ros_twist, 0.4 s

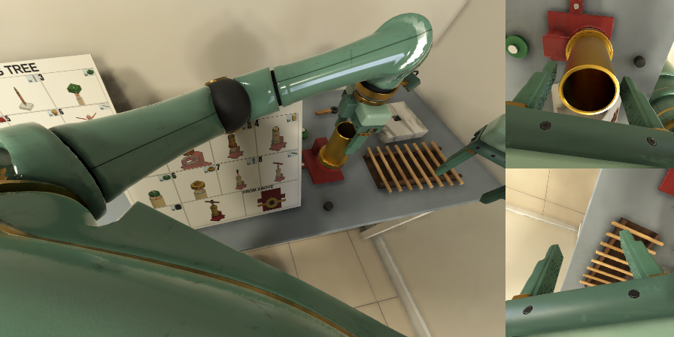R 444 -260 222, 0 0 -100, 37 93 0, 69. L 513 -45 171, 0 0 -100, -88 -47 0, 74. Base. Camera 130 28 550, 46 21 -86, 42 -91 0

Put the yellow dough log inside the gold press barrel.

right_twist: {linear: {x: 0.000, y: 0.000, z: 0.000}, angular: {x: 0.00, y: 0.00, z: 0.00}}
right_gripper: {position: 0.069}
left_twist: {linear: {x: 0.000, y: 0.003, z: -0.002}, angular: {x: 0.00, y: 0.00, z: 0.00}}
left_gripper: {position: 0.074}
cmd_vel: {linear: {x: 0.000, y: 0.000}, angular: {z: 0.000}}
